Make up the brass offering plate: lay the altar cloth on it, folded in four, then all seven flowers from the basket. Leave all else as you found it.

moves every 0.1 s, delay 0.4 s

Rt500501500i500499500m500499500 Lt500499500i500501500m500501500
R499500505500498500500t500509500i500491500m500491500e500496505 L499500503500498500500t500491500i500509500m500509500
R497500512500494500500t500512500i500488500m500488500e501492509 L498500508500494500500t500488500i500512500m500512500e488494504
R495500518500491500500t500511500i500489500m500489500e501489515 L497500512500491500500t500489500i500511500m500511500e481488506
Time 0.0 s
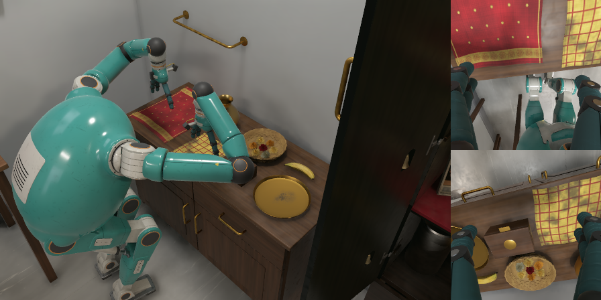C543 R483763542500600500443500582126t500425646i512574647m488574647e514737483 L435758611500600500557500418126t500575645i512426647m488426647e390733661

R494500521500489500500t500508499i500490499m500490499e501488518 L497500514500489500500t500492500i500511500m500511500e479485505
R494500523500488500500t500507500i500489500m500489500e500488520 L497501516500488500500t500493500i500511500m500511500e477484505
R494500525500487500500t500506500i500489500m500489500e499488522 L497501517500487500500t500494500i500511500m500511500e476484505
R493501527500486500500t500506500i500488500m500488500e499486522 L496501518500486500500t500494500i500511500m500511500e475485503
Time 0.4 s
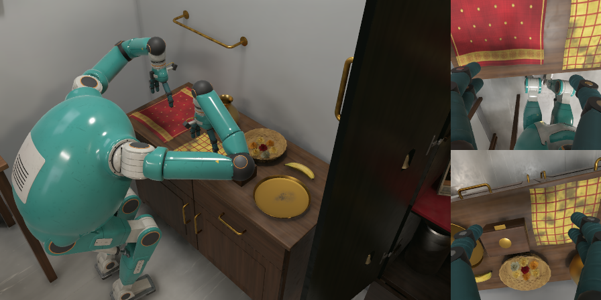C543 R482763545500600500438500578112t500435646i512564647m488564647e515736485 L434758614500600500562500422112t500565646i512436647m488436647e388732662

R493501528501485500500t500507500i500489500m500489500e498482521 L496502519500485500500t500494500i500511500m500511500e476489501
R493500529501484500500t500508500i500489500m500489500e496481523 L497503521500484500500t500493500i500511500m500511500e478493501
R492501531500483500500t500508500i500490500m500490500e495481525 L497503522500483499500t500492500i500511500m500511500e480496501
R492501532500483500500t500509500i500495500m500495500e494487527 L496504522500483500500t500491500i500505500m500505500
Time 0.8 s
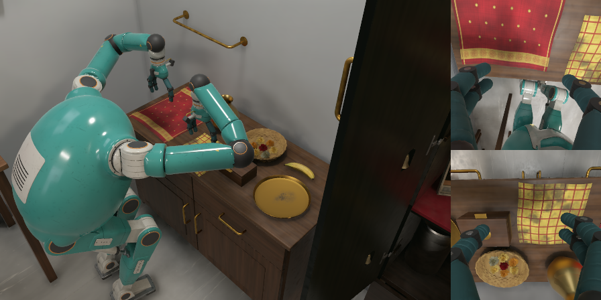C543 R480763554500600499426501567093t500442646i512553647m488553647e514731494 L433758620500600500574500432094t500558646i512447647m488447647e378725664

R492502532501482500500t500509500i500496500m500496500e493495528 L495505522500482500500t500491500i500504500m500504500
R493502533501482500500t500509500 L496505522500482500500t500491500
R493503533500482500500t500501499i500495499m500495499e490500531 L496505522500482500500t500503500
R492504533500482500500t500511498i500488498m500488498e489491527 L496506523501481500500t500493499i500509499m500509499
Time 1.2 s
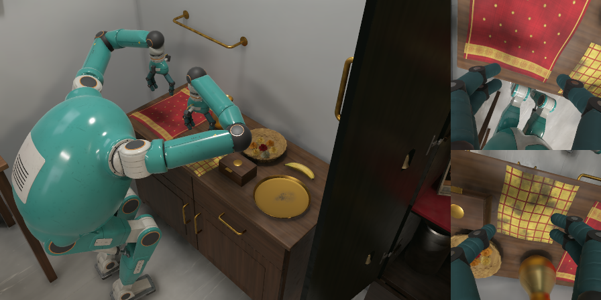C543 R476764568500600499411501545069t500452646i512539647m488539647e513723504 L431759630500600500589500455071t500549646i512461647m488461647e369722664

R493503533501481500500t500504500i500497500m500497500e488492526 L496506523501481500500t500496500i500501500m500501500
R493503532501481500500t500502500i500503500m500503500e487498527 L495505521500482500500t500490499i500506499m500506499
R493504532501481500500 L496506521500481500500t500498500i500497500m500497500
R493504532501482500500 L496507522500481500500i500497500m500497500
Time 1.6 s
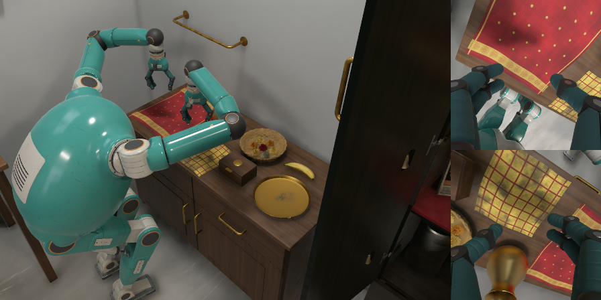C543 R472765583500600499402500519058t500460645i512535646m488535646e508721518 L429762639500600499598500481062t500543646i512463647m488463647e361721664

R493505531500482500500 L496508522500482500500t500502500
R493507530500482500500 L496510520501483500500
R494511529501483500500 L496512519501483500500
R496514528501483499500 L496515518500483500500
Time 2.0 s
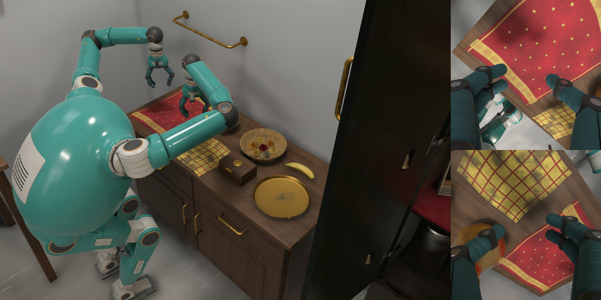C543 R469766597500600499400500491054t500463645i512534646m488534646e502720529 L427764649500600499600500509051t500535646i512467646m488467646e355720663

R496516526501484499500 L497518517500484500500
R495516524501485500500 L497519516500485500500
R496518523500486500500 L497518516501486499500
R496518521500487500500 L497517514501487499500
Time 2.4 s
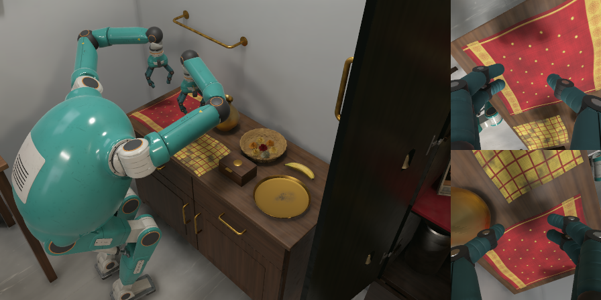C543 R466770610500600499406499465055t500463645i512535646m488535646e495722540 L425769657500600500594500535056t500537646i512464647m488464647e351719662

R496517519501487500500 L498517513500487500500
R497515518501489500500 L498515512500489500500
R498514516500490500500 L498514510500490500500
R498510510500493499500 L498510507500493500500
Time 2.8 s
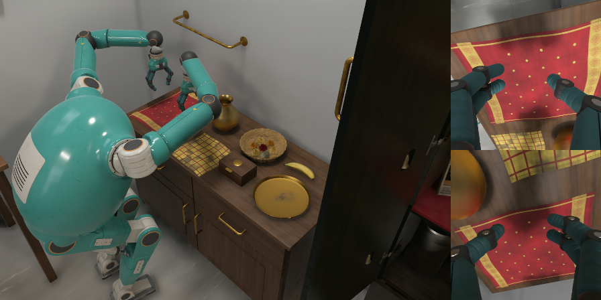C543 R464778620500600499416499445055t500463645i512535646m488535646e487726549 L423777664500600500584500555056t500537646i512464647m488464647e349720662

hold
R500501501501500500500
hold
hold
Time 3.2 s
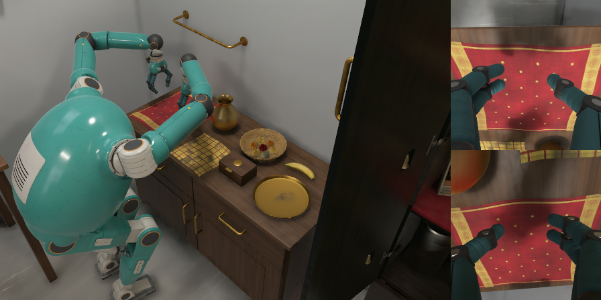C543 R463784627500600499426499432055t500463645i512535646m488535646e480729555 L422783669500600500574500568056t500537646i512464647m488464647e348721662

R500501500 L500502500
R500504500 L500505500
R500509500 L500509500
R500514500e500504500 L500513500
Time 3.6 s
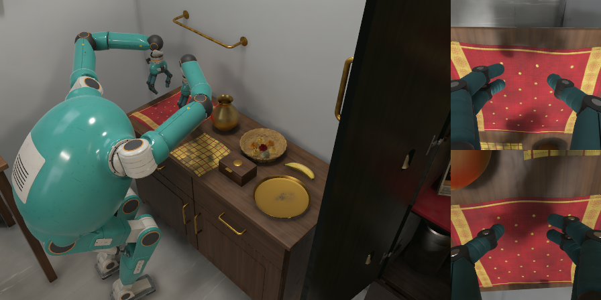C543 R463785628500600500427500432055t500463645i512535646m488535646e479730555 L422784669500600500573500568056t500537646i512464647m488464647e348722662

R500517500 L500517500
R501518500 L500520500
R501520500 L500521500
R501520501 L500520500
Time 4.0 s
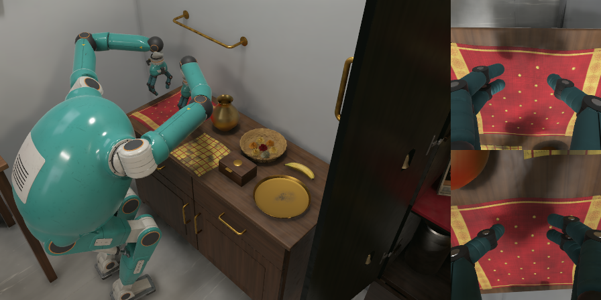C543 R463787628500600500427500432055t500463645i512535646m488535646e479731555 L422787669500600500573500568056t500537646i512464647m488464647e348722662

R500519500 L501519500
R500518500 L501517500
R500515500 L500514499
R501510500 L500510500
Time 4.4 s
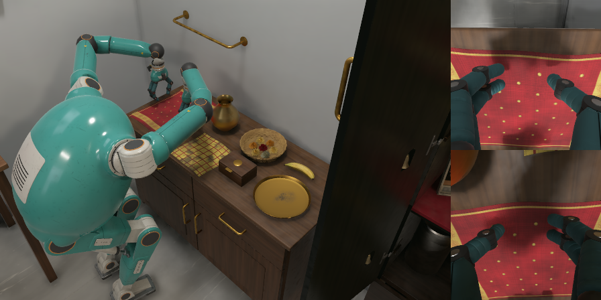C543 R463795628500600500427500432055t500463645i512535646m488535646e479735555 L422795669500600500573500568056t500537646i512464647m488464647e348725662

R500506500 L500506500
hold
Ri500501501m500501501
hold
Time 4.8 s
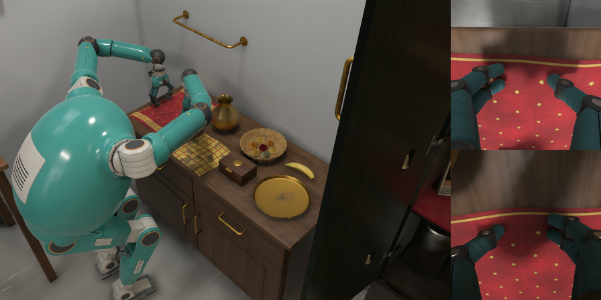C543 R463802628500600500427500432055t500463645i512535646m488535646e478739555 L422802669500600500573500568056t500537646i512464647m488464647e349727663

hold
L500501500
R500503500i500501501 L500502500
R500504500 L500503500i500499500
Lm500499500
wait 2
Rt500505500i500495500m500495500 Lt500495500i500504500m500504500
hold
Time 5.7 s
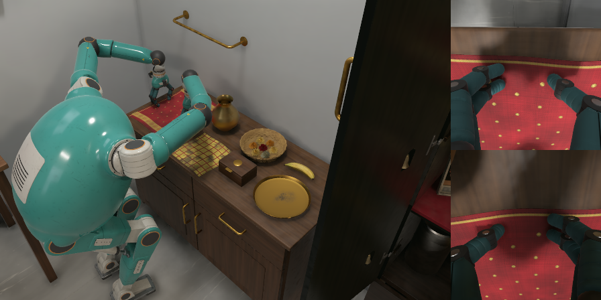C543 R463803628500600500427500432055t500463645i512536646m488535647e478740555 L422803669500600500573500568056t500537646i512464646m488465646e350728663

Rm500495500 Lt500495500m500505500
Rt500505500i500495500m500495500 Lt500495500i500505500m500505500
Rm500495500 Lt500495500
Rt500504500i500495500m500495500 Lt500495500i500504500m500505500
Rt500505500m500495500 Lt500495500i500504500
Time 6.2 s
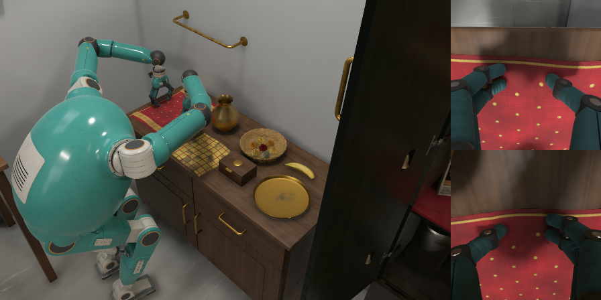C543 R463803628500600499427499432049t500466645i512533646m488533647e478740555 L422803669500600500573500568051t500534646i512467646m488467646e350728663

Ri500496500m500495500 Lt500495500i500504500m500505500
Rt500504500i500496500m500495500 Lt500495500i500504500m500504500
Rt500504500i500496500m500495500 Lt500495500i500504500m500504500
Rt500504500i500496500m500495500 Lt500495500i500504500m500504500
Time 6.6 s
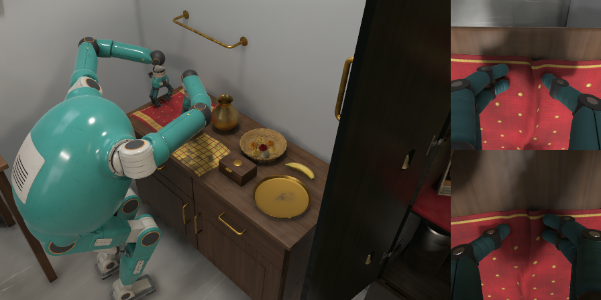C543 R463803628500600500427500432042t500470645i512530646m488529646e478740555 L422803669500600500573500568042t500529646i512470646m488471646e350728663

Rt500504500i500496500m500496500 Lt500495500i500504500m500504500
Rt500504500m500496500 Lt500495500i500504500m500504500
Rt500504500i500496500m500496500 Lt500495500m500504500
Rt500504501i500497501m500496501 Lt500495500i500504500m500504500
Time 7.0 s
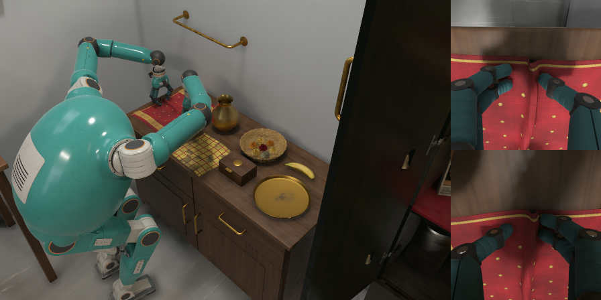C543 R463803628500600500427500432033t500475645i512526646m488524646e478740555 L422803669500600500573500568033t500524646i512475646m488475646e350728663

Rt500504501i500497501m500496501 Lt500495500m500504500
Rt500504500i500497500m500496500 Lt500495500i500504500m500504500
Rt500505500i500496500m500495500 Lt500495500m500504500
Rt500505500i500496500m500495500 Lt500496500i500503500m500504500
